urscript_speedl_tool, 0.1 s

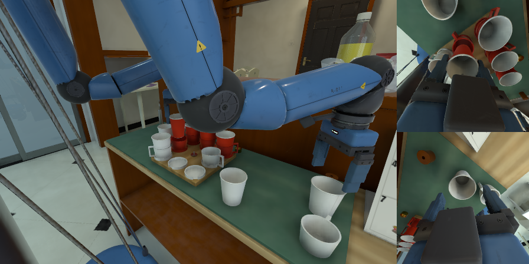R 319 260 359, 0 100 0, 5 0 -100, 92. L -89 232 693, 0 100 0, 100 0 5, 66. Base. Camera 393, -1 38 92, 100 2 0

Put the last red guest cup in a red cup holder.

speedl(in_tool([-0.003, 0.002, 0.015, 0.00, 0.00, 0.00]), a=5) # right
rq_move(5) # right
speedl(in_tool([0.000, -0.005, 0.021, 0.00, 0.00, 0.00]), a=5) # left
rq_move(77) # left
set_base([0.000, 0.000, 0.00])
